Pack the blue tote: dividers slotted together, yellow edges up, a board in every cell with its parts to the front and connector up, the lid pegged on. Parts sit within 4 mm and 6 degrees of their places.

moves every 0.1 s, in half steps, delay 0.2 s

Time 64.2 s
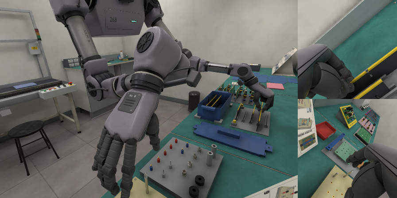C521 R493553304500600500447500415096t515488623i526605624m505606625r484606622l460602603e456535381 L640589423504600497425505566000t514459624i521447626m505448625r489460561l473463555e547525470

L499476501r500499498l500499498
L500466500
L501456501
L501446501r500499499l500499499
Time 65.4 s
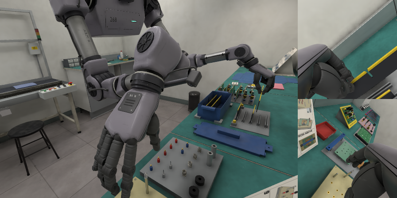C521 R493553304500600500447500415096t515488623i526605624m505606625r484606622l460602603e456535381 L635565426504600496425506566000t514459624i521447626m505448625r488457556l472460551e544528478

L439506549
L439504549497502500500
L437504548497502500500
L436504549497500500500
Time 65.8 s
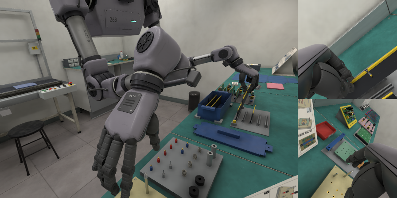C521 R493553304500600500447500415096t515488623i526605624m505606625r484606622l460602603e456535381 L623566436506600496425507566000t514459624i521447626m505448625r488457556l472460551e535533491

L436504547497500500500
L439504547
L444504544499500499500
L455504535
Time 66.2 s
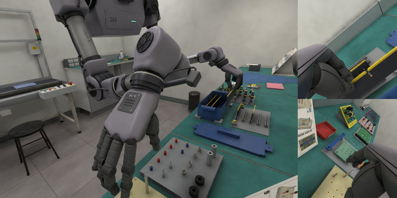C521 R493553304500600500447500415096t515488623i526605624m505606625r484606622l460602603e456535381 L610567445507600494425509566000t514459624i521447626m505448625r488457556l472460551e524534508

L468502525
L483500512
L493500504499500501500
hold
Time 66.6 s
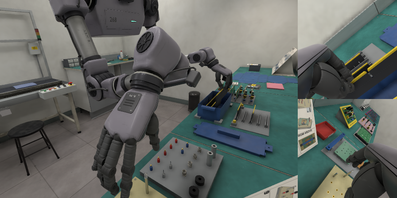C521 R493553304500600500447500415096t515488623i526605624m505606625r484606622l460602603e456535381 L602567452507599493425510566000t514459624i521447626m505448625r488457556l472460551e517531521

hold
L503500500
L503502500501500499500
L503504500
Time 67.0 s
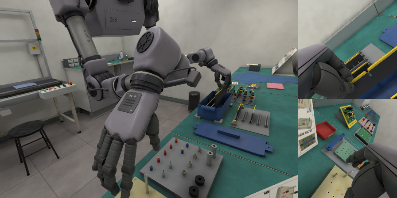C521 R493553304500600500447500415096t515488623i526605624m505606625r484606622l460602603e456535381 L601567452507599493425510566000t514459624i521447626m505448625r488457556l472460551e516531522

L501506499504500498500
L501508499
L500510497
L500510500501500499500
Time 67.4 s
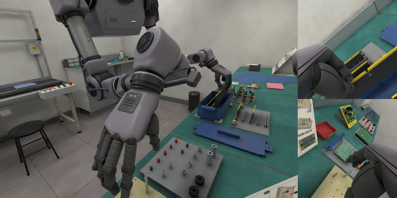C521 R493553304500600500447500415096t515488623i526605624m505606625r484606622l460602603e456535381 L602568452508600494425509566000t514459624i521447626m505448625r488457556l472460551e516531521

L500510500
L500506500
L499504501
hold
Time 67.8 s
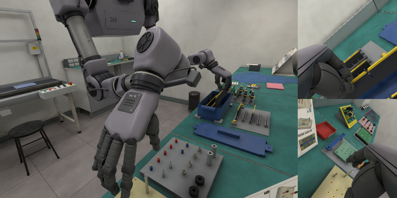C521 R493553304500600500447500415096t515488623i526605624m505606625r484606622l460602603e456535381 L602570452508600495426509566000t514459624i521447626m505448625r488457556l472460551e515532519

hold
hold
L500502500
L500504500501498501500
L500508500
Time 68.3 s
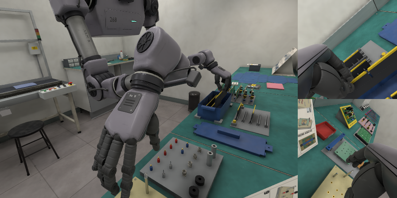C521 R493553304500600500447500415096t515488623i526605624m505606625r484606622l460602603e456535381 L602571452508600495426510566000t514459624i521447626m505448625r488457556l472460551e515532519

L499512499
L500516500t507467482
L500516500
L500516500
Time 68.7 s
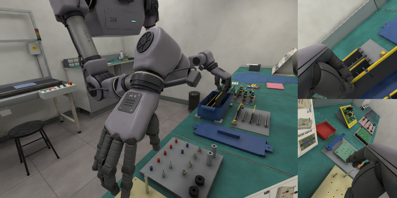C521 R493553304500600500447500415096t515488623i526605624m505606625r484606622l460602603e456535381 L601573452508600496425509565000t514459624i521447626m505448625r488457556l472460551e514533518

L500518500
L500524500
L500526500
L500526500
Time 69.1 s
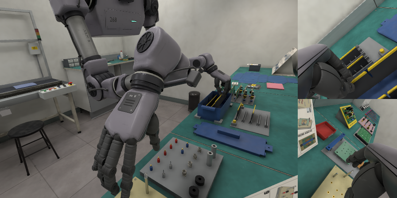C521 R493553304500600500447500415096t515488623i526605624m505606625r484606622l460602603e456535381 L602576452508600496425509566000t515459624i521447626m505448625r488457556l472460551e513533517

L500526500
L500524500
L500522500
L500516500
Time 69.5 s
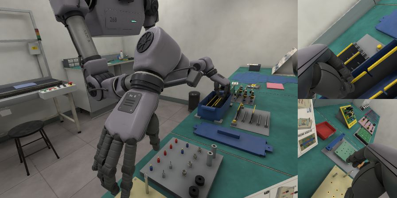C521 R493553304500600500447500415096t515488623i526605624m505606625r484606622l460602603e456535381 L602582452508600496425509566000t515459624i521447626m505448625r488457556l472460551e512534515

L500510500
hold
hold
hold
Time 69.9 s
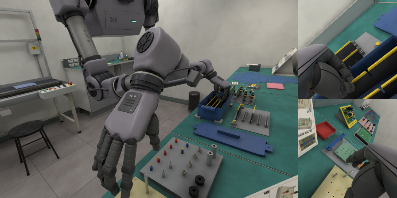C521 R493553304500600500447500415096t515488623i526605624m505606625r484606622l460602603e456535381 L602585452508600496425509566000t515459624i521447626m505448625r488457556l472460551e511535514

Lt503482493i499510496m500509496
Lt499500500i500501500m500501500
Lt500501500i500499500m500499500
hold
Lt500500499i500499499m500499499
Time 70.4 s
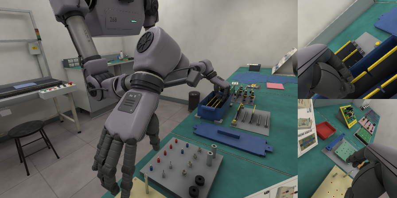C521 R493553304500600500447500415096t515488623i526605624m505606625r484606622l460602603e456535381 L602585452508600496425509565000t514461624i521446626m505447626r488457556l472460551e511535514

Lm500499499
Lt500502500i500497500m500497500
Li500497500m500497500
Lm500498500
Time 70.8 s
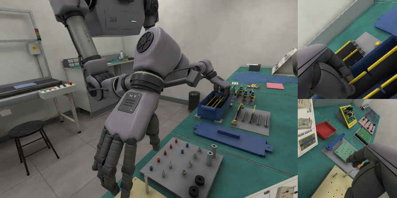C521 R493553304500600500447500415096t515488623i526605624m505606625r484606622l460602603e456535381 L602585452508600496425509565002t514462624i521445625m505445625r488457556l472460551e511535514

Lm500499500r500501503l500501503
Lm500499500
Lm500498500r500501503
hold
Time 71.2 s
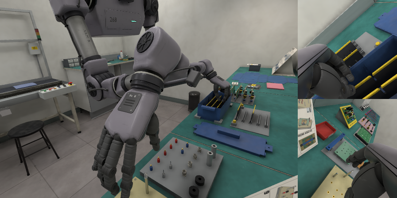C521 R493553304500600500447500415096t515488623i526605624m505606625r484606622l460602603e456535381 L602585452508600496425509565006t514464624i521442625m505443625r488458557l472461552e511535514

L500498500
L500492500m500498501
L499480501m500499501
L497468500r500501503l500501502
L507468493t501501500i500499500r500501505l500501504
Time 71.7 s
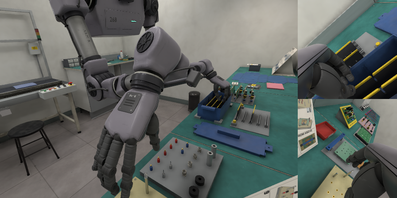C521 R493553304500600500447500415096t515488623i526605624m505606625r484606622l460602603e456535381 L601584452508600496425509565007t514464624i521442625m505442625r488459559l473461554e511535514

L525478480500500503500r500501505l500501504
L542488468t500502500m500499500r500500504l500501503
L551496458500502503500i500499500
L554502455502502504500t500502500i500499500l500500501
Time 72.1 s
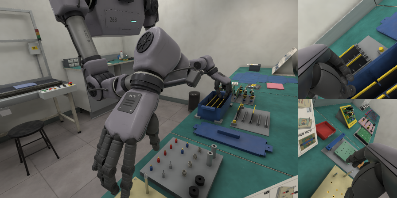C521 R493553304500600500447500415096t515488623i526605624m505606625r484606622l460602603e456535381 L603579451507600496425508565008t515464624i521441625m505441626r489460563l473462557e514535514

L557502455i500499500
L553504462501500501500i500499500m500499500
L542510471501500501500i500499500
L526520481
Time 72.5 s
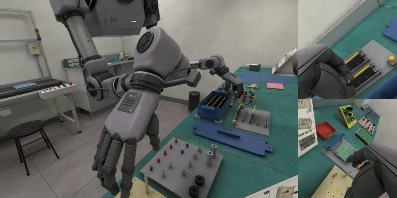C521 R493553304500600500447500415096t515488623i526605624m505606625r484606622l460602603e456535381 L614578442505600496425506566011t515466624i522440625m505440626r489459565l473462559e524536501

L513528490
L504530496
L501524501
L501514501
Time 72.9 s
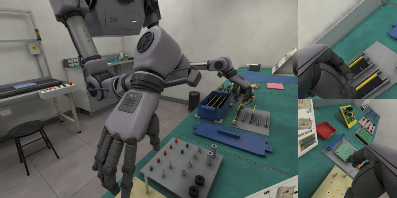C521 R493553304500600500447500415096t515488623i526605624m505606625r484606622l460602603e456535381 L621582437504600497425505566012t515466624i522440625m505440626r489459565l473462559e529535493

L499506501
hold
hold
hold
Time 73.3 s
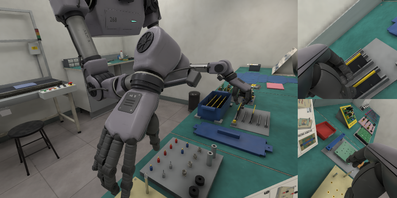C521 R493553304500600500447500415096t515488623i526605624m505606625r484606622l460602603e456535381 L621586438504600497425505566012t515466624i522439625m505440626r489459565l473462559e529535492

L500504500
L500508500
L501514499
L503518500
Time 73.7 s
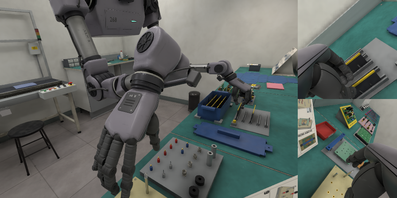C521 R493553304500600500447500415096t515488623i526605624m505606625r484606622l460602603e456535381 L621586438504600497425505566012t515466624i522439625m505440626r489459565l473462559e529535492

L503516500
L503512500
hold
hold
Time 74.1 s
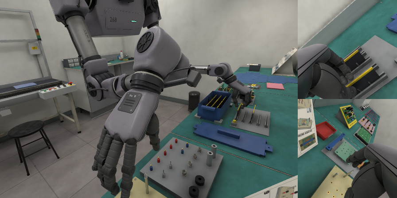C521 R493553304500600500447500415096t515488623i526605624m505606625r484606622l460602603e456535381 L621589438504600497425505566012t515466624i522439625m505440626r489459565l473462559e529535491

hold
Lt500499500i500502500m500503500
Lt500495500i500505500m500506500
hold
Li500505500m500506499
Lt500496500i499505500m500505500
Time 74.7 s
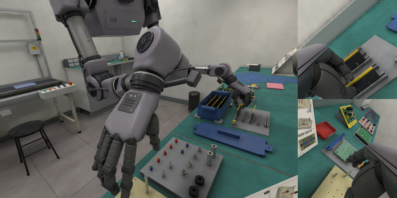C521 R493553304500600500447500415096t515488623i526605624m505606625r484606622l460602603e456535381 L621590438504600497425505566009t515465624i521441625m505442626r489459565l473462559e529535491

Lt500496500i500505500
Lt501493497i500503498m500503498
Lt502480491i499509495m500508494r500500498l500500498
Lt504468483i499515492m500514490r500500497
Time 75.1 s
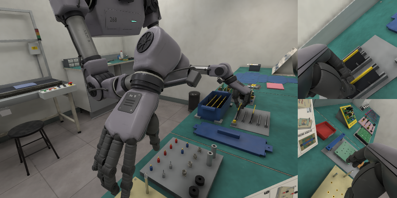C521 R493553304500600500447500415096t515488623i526605624m505606625r484606622l460602603e456535381 L621590437504600497425505566000t515462625i521446626m505447626r489459565l473462559e529535491

Lt505467482i499517492m500516490l500500497
Lr500500497
Lt505469483r500500497l500500498
Ll500500498
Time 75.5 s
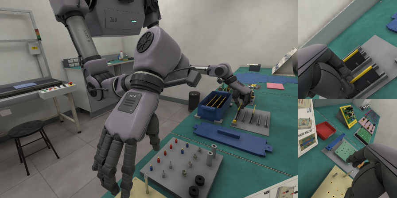C521 R493553304500600500447500415096t515488623i526605624m505606625r484606622l460602603e456535381 L621590438504600497425505566000t515459623i521447625m505448625r489459563l473462557e529535491

Lr500499497l500500498
hold
Lr500499497l500499498
L500496500
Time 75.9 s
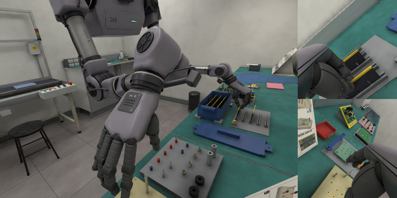C521 R493553304500600500447500415096t515488623i526605624m505606625r484606622l460602603e456535381 L621590437504600497425505566000t515459623i521447625m505448625r488459560l473462555e529535491

L500492500
L500484500r500499499l500499498
L500480500
L501472499
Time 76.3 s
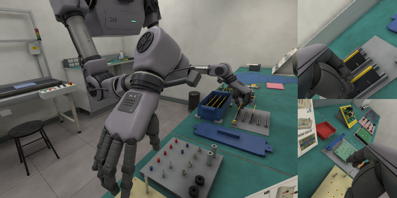C521 R493553304500600500447500415096t515488623i526605624m505606625r484606622l460602603e456535381 L621589437504600497425505566000t515459623i521447625m505448625r488458557l473461553e529535491

L500468500
L500456500
L500448500
L500442500
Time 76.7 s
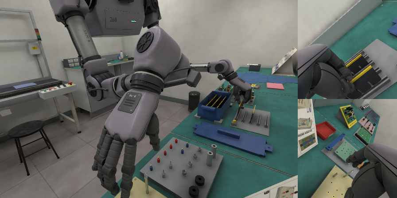C521 R493553304500600500447500415096t515488623i526605624m505606625r484606622l460602603e456535381 L621584437504600497425505566000t515459623i521446625m505448625r488457556l472461551e530535492

L499440499
L497444500499498501500
L496452502499494501500
L490470504500484500500
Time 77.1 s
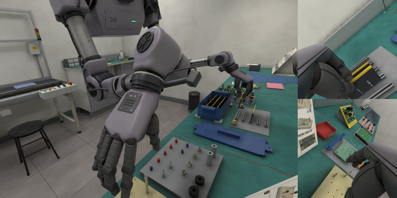C521 R493553304500600500447500415096t515488623i526605624m505606625r484606622l460602603e456535381 L621572437504600497425505566000t515459623i521446625m505448625r488457556l472461551e531534494

L482488507500474500500
L473498508500466500500
L473500508501464499500
L475502506501464499500
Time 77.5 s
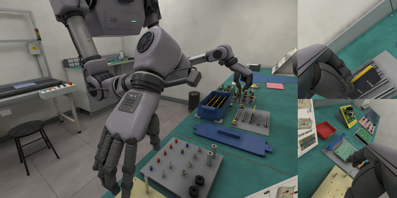C521 R493553304500600500447500415096t515488623i526605624m505606625r484606622l460602603e456535381 L619565438504600497419505558000t515459623i521446625m505448625r488457556l472461551e529535495

L475504506501466499500
L475502509501464499500
L475502509501464499500
L475504506501464499500
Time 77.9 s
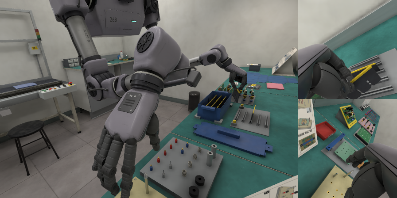C521 R493553304500600500447500415096t515488623i526605624m505606625r484606622l460602603e456535381 L614566440506600498407506536000t515459623i521446625m505448625r488457556l472461551e520538490

L475504506500464500500
L473506508500466500500
L475504509501466499500
L473502508501464499500
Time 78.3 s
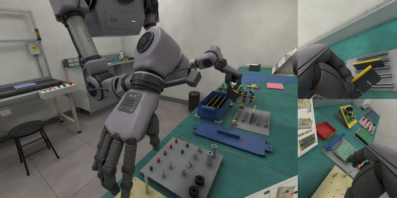C521 R493553304500600500447500415096t515488623i526605624m505606625r484606622l460602603e456535381 L609566442507600500401507510000t515459623i521446625m505448625r488457556l472461551e512539483

L473500508501464499500
L475502509501464499500
L475502509500464500500
L476502508500464500500
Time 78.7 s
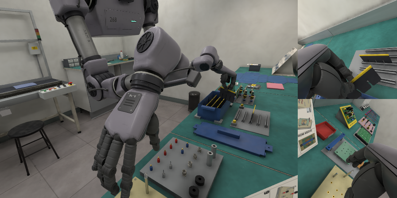C521 R493553304500600500447500415096t515488623i526605624m505606625r484606622l460602603e456535381 L603566443508600502401508485000t515459623i521446625m505448625r488457556l472461551e506540477

L476502508501464499500t505470484i499518491l500499500
L476504508501464499500
L473504508500464500500
L476502508500464500500
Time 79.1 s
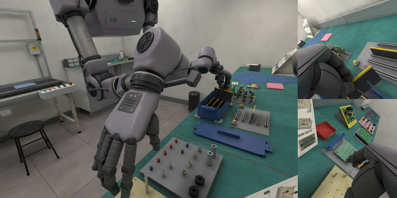C521 R493553304500600500447500415096t515488623i526605624m505606625r484606622l460602603e456535381 L598567446508600504409509460000t515459623i521446625m505448625r488457556l472460551e502539472

L476502508500466500500
L478500506500468500500
L479502508501468501500
L483500506503476500500
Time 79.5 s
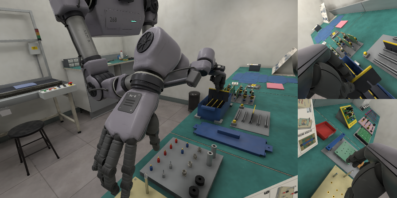C521 R493553304500600500447500415096t515488623i526605624m505606625r484606622l460602603e456535381 L593567447507600505421509439000t515459623i521447625m505448625r488457556l472460551e500538468

L490500504503486500500
L496500502500494500500
L500500500
hold
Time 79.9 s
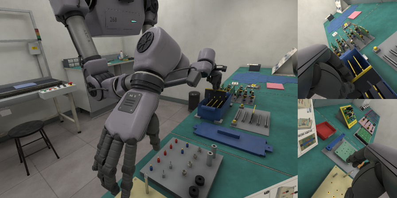C521 R493553304500600500447500415096t515488623i526605624m505606625r484606622l460602603e456535381 L589567448506600508433510426000t515459623i521447625m505448625r488457556l472460551e499538465

hold
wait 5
L506500506
L512500514
L522500526500502500500
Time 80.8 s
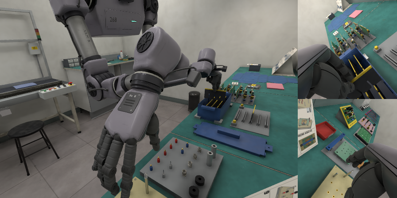C521 R493553304500600500447500415096t515488623i526605624m505606625r484606622l460602603e456535381 L589567448506600507434509426000t515459623i521447625m505448625r488457556l472460551e499538465

L526500536501502499500
L532502542501502499500
L533502543
L535500542501502499500
